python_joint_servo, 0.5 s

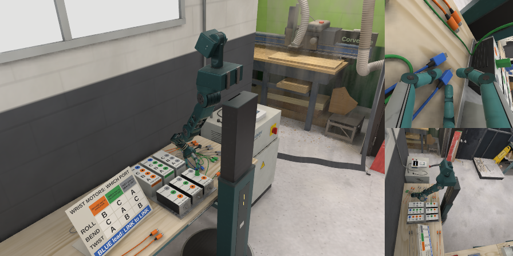R joints 18 27 32 -32 -92 -125, 271 -116 23, -76 29 -58, 5 91 40, 34, tips 0 -25 152, 22 13 153, -22 13 153. Torso joints 826. Base. Camera -778 1187 1252, 56 -68 -48, -78 -63 -2
arm.servo_j([0.311, 0.467, 0.553, -0.564, -1.607, -2.177])
arm.gripper.move(0.034)
arm.move_thumb(0.000, -0.025, 0.152)
arm.move_index(0.022, 0.013, 0.153)
arm.move_middle(-0.022, 0.013, 0.153)
torso.move(0.826)
base.move(0.000, 0.000, 0.000)

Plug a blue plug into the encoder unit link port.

arm.servo_j([0.311, 0.467, 0.552, -0.564, -1.607, -2.177])
arm.gripper.move(0.014)
arm.move_thumb(0.000, -0.015, 0.153)
arm.move_index(0.013, 0.007, 0.153)
arm.move_middle(-0.012, 0.007, 0.153)
